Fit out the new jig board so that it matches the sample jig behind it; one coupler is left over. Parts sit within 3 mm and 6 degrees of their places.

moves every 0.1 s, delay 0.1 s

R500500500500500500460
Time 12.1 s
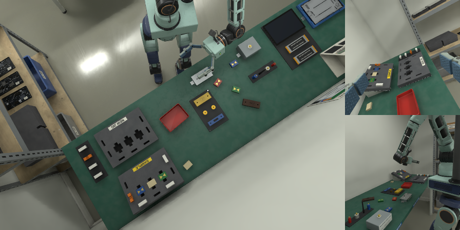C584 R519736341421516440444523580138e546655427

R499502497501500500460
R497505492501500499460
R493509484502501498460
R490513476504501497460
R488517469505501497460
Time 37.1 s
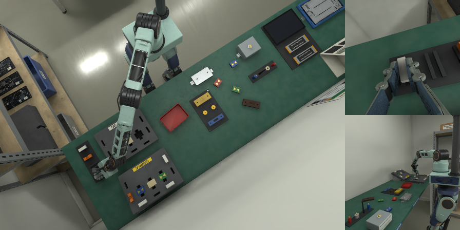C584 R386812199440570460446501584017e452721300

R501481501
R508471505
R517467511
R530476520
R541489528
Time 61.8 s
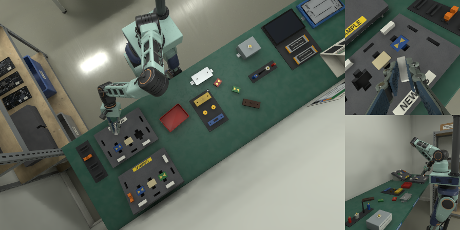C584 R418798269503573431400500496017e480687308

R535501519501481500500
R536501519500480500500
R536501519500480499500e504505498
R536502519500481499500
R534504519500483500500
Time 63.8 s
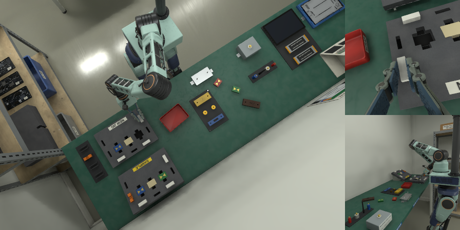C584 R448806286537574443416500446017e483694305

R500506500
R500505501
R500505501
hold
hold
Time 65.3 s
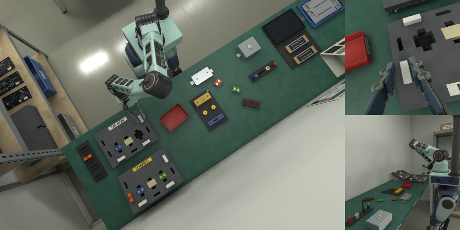C584 R450803285537573443416500445034e485691307

R542478482500497500500
R544479481500497500500
R546479480500496500500e533476533
R546481480500496500500e529481531
R547485481500497500500e525483530
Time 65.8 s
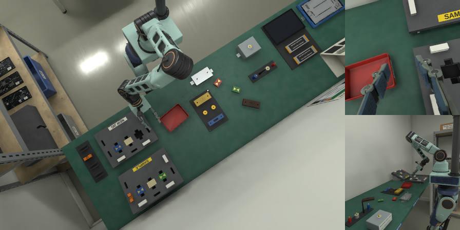C584 R475789274541574447420500440056e508673326

R548491487499496500500e522489526
R550496494499495500500e521493524
R552499502500495500500e520494525
R553500509500494499500e519494526
R551500513500493499500e517494526
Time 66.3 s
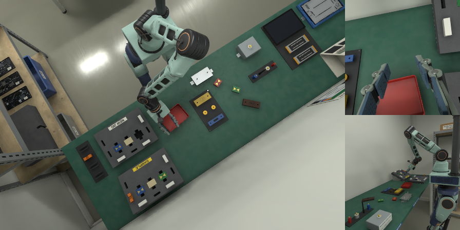C584 R500786269545574450425500434056e517669338

R551500515500493500500
R551500517499493500500
R550500518499493500500
R550500520500493500500
R549500522500493500500
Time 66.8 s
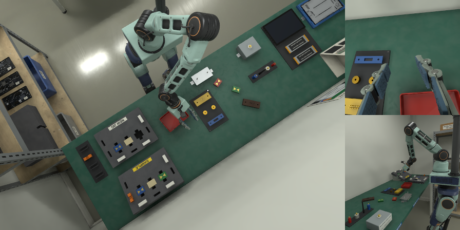C584 R528786278551574455434500425056e526666353

R547500525500493499500e510497526
R546500527500493499500e510497527
R545500529500493500500
R543500531500493500500
R542500533500493500500
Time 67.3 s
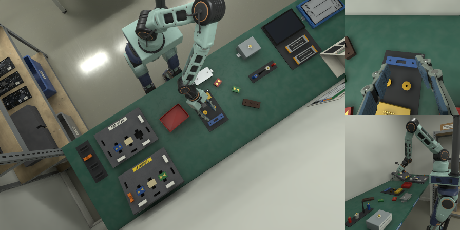C584 R554786292556574462444500417056e530663367

R541499534500493500500
R540500536500493500500
R539500537500493499500
R539500538500493499500
R538500538500493500500
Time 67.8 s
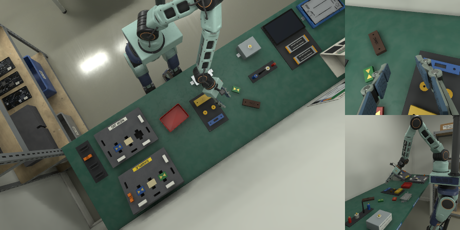C584 R577786311560574470456500410056e531662381

R538501537500493500500
R537504537500493500500e506506520
R531517531500494500500e517517518
R524531525501495500500e526529515
R514540514e530537510
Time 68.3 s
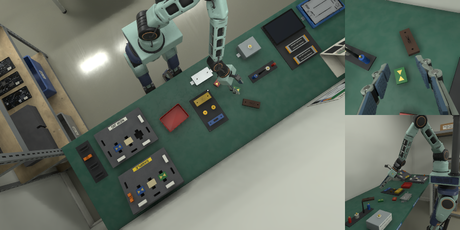C584 R597789330563574477467499406056e535665392

R505541504e527538505
R500531500e520530501
R499520499e512520500
R499509500e505508500
Re501502500
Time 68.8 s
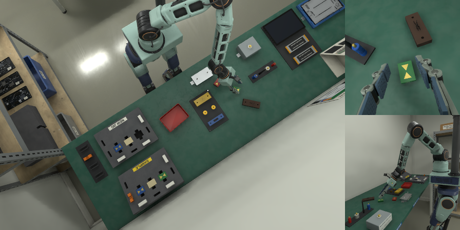C584 R601807334564574480469500405056e547681395

hold
R500500500
R500501500
R501504499
R502509499
R502513499500500501500
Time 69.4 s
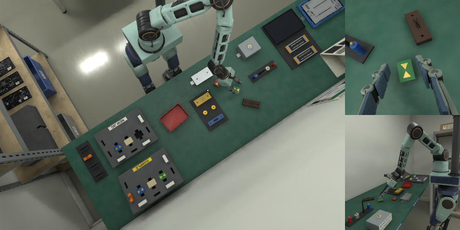C584 R601809334564574480469500405056e548683395

R501516499
R501513499
R500509499
R500504500
hold
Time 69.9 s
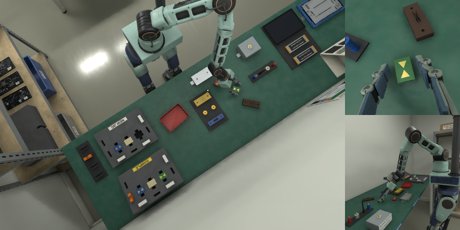C584 R601815334564575480469500405056e551689394

hold
R500500500500500500468
hold
hold
hold
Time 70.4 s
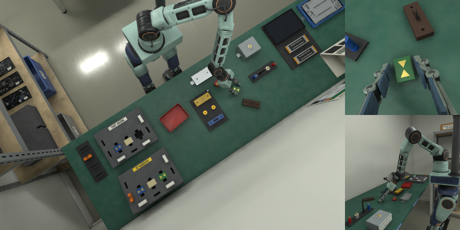C584 R601816334564574480469500405044e551689394

hold
hold
hold
hold
R500492500
R500482500
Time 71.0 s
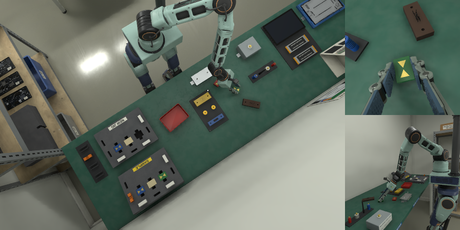C584 R601815334563575480469500405035e551689394

R499468500
R500457499
R497451497500501500500
R493451493500504500500
R482460483500509500500
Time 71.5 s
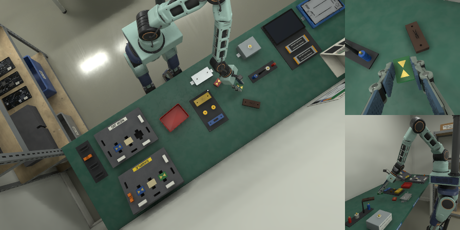C584 R600794333563574478468500405035e541672394

R472475472500514500500
R467488466500518500500
R465496464500519500500
R464500465500519500500
R464501464499519500500
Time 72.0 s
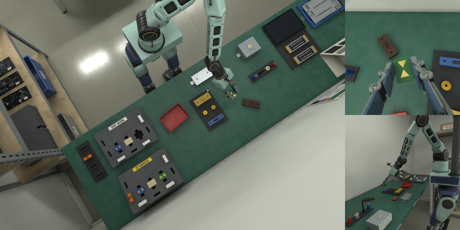C584 R584784317555574461442501419035e531661392

R464500465499519500500
R464500467500519501500
R462500469500519501500
R461500470499519500500
R461500471499519500500
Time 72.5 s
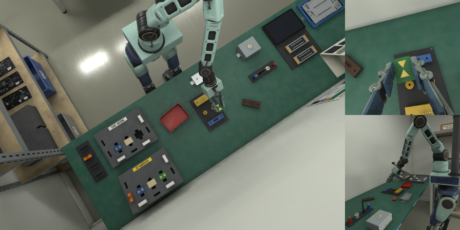C584 R563785298537574445417500444035e532662390

R461500473500518500500
R458500474500519500500
R457500475500519501500
R457500477499519501500
R456500478499519500500
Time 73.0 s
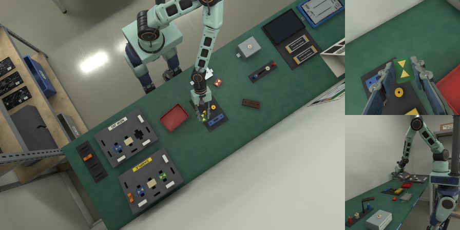C584 R541785284516574435403500477035e535664385

R455499480500519500500
R454499481500519500500
R455500482500518500500
R454500484500518501500
R452500486500519501500
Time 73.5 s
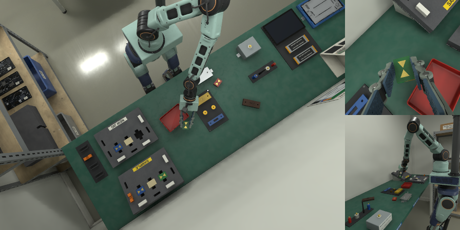C584 R515785273493574434401501512035e536667377

R451500488499519500500
R450500489499519500500
R448502491500519501500
R448506492500518501500
R449511492500518500500
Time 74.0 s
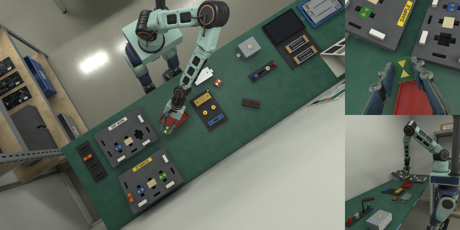C584 R488786267469574440411500546035e535670365

R450515492500518500500
R451518492500518500500
R451520493499518500500
R452522493500517500500
R457523494500515500500
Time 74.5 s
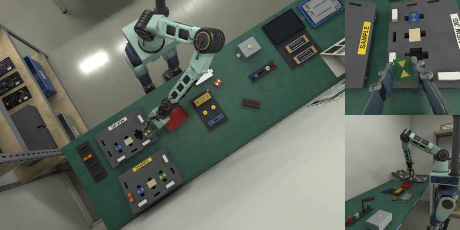C584 R460795263451574454432500574035e533679345

R464523495500513500500
R478520497500508500500
R490515499500504500500
R497508500
hold
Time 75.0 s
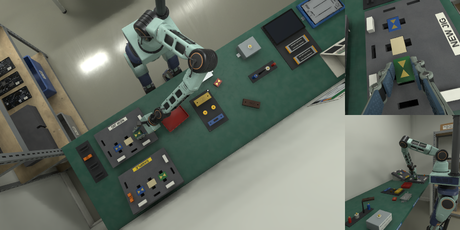C584 R446806261443574464446500584035e528690330

hold
hold
R501501500
R502502499
R503504499
R502505500499500499500
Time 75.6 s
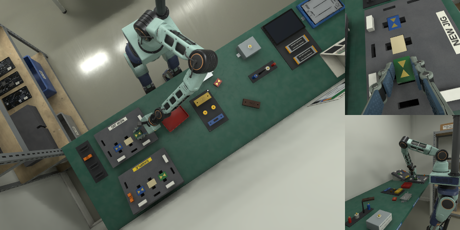C584 R447807261444574463446500584035e529692330

R501505500
R500505500
R500506500
R500506500
R500505500
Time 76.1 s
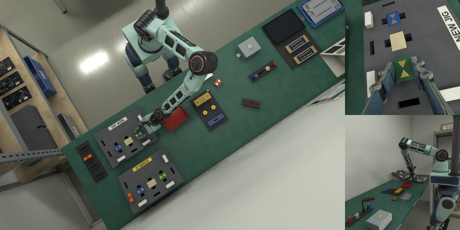C584 R447810261444574463446501584035e529694329

R500505500
hold
R500501500
hold
hold
R500500500500500500514
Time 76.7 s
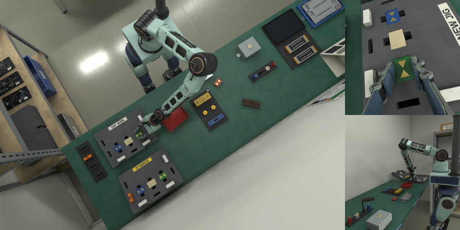C584 R447812261444574463446501584035e529696328

R500500500500500500506
hold
hold
R500496500
R500489500
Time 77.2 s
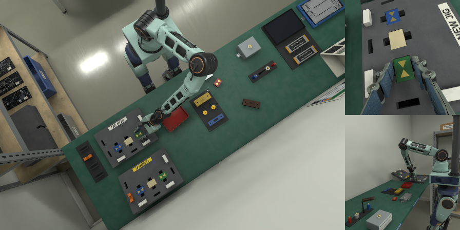C584 R447811261444574463446501584041e529696328

R495482498500500501495
R486477494
R474482488
R462491483500500501500
R455498480
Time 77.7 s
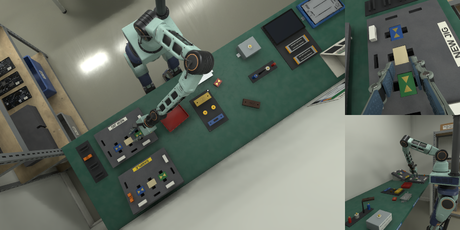C584 R439802257443574463446501584036e524689327

R456500479499500501500
R455499479498500501500
R455500480
R454500480499499502500
R454500480
